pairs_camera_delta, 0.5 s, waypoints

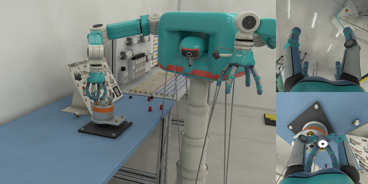R -197 26 1363, -3 96 26, 15 -26 96, 29, tips 0 -20 123, 21 0 123, 0 22 123, -22 0 123. L 340 -17 980, -3 96 26, -71 -21 68, 126, tips 0 73 123, 73 0 123, 0 -73 123, -73 0 123. Base. Camera 536, 3 -96 -26

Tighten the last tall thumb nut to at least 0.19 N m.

R: position x=+0 y=+0 z=-1 rotation rx=+0.0 ry=+1.0 rz=+0.3 grip=-12 thumb thumb_x=+0 thumb_y=+5 thumb_z=+0 index index_x=+0 index_y=+0 index_z=+0 middle middle_x=+0 middle_y=-6 middle_z=+1 ring ring_x=+8 ring_y=+0 ring_z=+0 | L: position x=+0 y=+0 z=+0 | base forward=+0 left=+0 turn_left=+0.0
